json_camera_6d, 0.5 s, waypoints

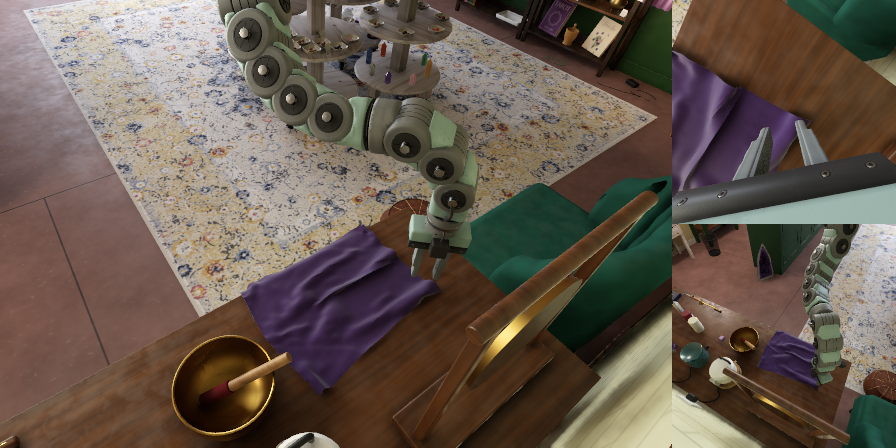R 191 100 896, -5 67 74, 99 13 -5, 34. Base. Camera 775, 5 -68 -74
{"arm": {"position": [0.191, 0.100, 0.896], "rotation": [0.133, -0.732, 0.668, 0.990, 0.133, -0.052], "gripper": 0.034}, "base": [0.000, 0.000, 0.000]}

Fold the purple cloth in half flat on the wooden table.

{"arm": {"position": [0.201, 0.107, 0.894], "rotation": [0.099, -0.731, 0.675, 0.994, 0.107, -0.030], "gripper": 0.034}, "base": [0.000, 0.000, 0.000]}
